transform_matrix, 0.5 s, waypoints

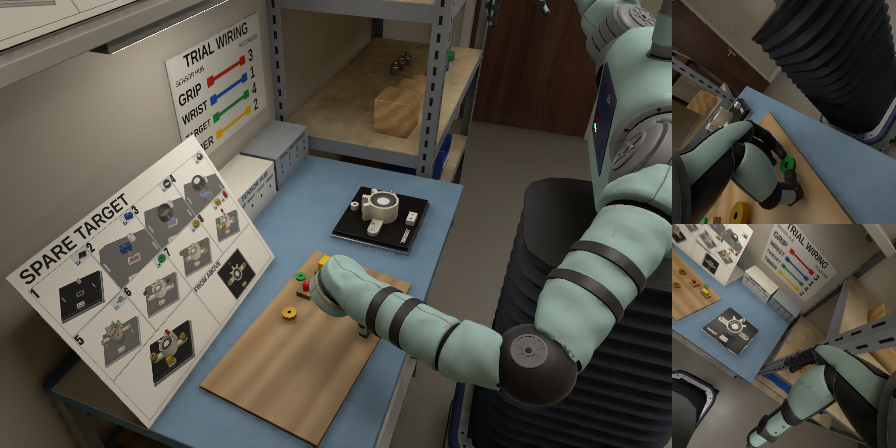R 266 -182 434, -34 7 -94, 92 -19 -34, 81, tips 13 -10 103, 18 89 104, 3 90 105. L 408 290 6, 0 0 -100, 23 97 0, 9, tips 14 -23 91, 15 -52 92, 5 -37 62. Base. Camera 274 894 712, 26 -75 -61, -95 -32 0
right matrix: 0.205 0.919 -0.337 0.266 0.979 -0.192 0.071 -0.182 0.000 -0.344 -0.939 0.434; gripper: 0.081; thumb: 0.013 -0.010 0.103; index: 0.018 0.089 0.104; middle: 0.003 0.090 0.105
left matrix: -0.974 0.227 -0.001 0.408 0.227 0.974 0.002 0.290 0.002 0.002 -1.000 0.006; gripper: 0.009; thumb: 0.014 -0.023 0.091; index: 0.015 -0.052 0.092; middle: 0.005 -0.037 0.062
base: 0.000 0.000 0.000

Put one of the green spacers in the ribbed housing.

right middle: 0.003 0.089 0.105
left matrix: -0.974 0.227 -0.001 0.408 0.227 0.974 0.003 0.290 0.002 0.002 -1.000 0.004; gripper: 0.000; thumb: 0.014 -0.026 0.089; index: 0.015 -0.048 0.090; middle: 0.005 -0.037 0.057
